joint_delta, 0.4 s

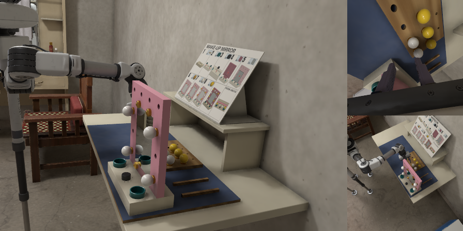R joints 63 110 -93 104 -97 77 -54, 804 -147 130, 35 -26 -90, 93 17 31, 41. Torso joints 548. Base. Camera 909 -1170 501, -2 96 -28, 100 4 7

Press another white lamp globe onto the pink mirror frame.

R336473400302506562278500 B500500500
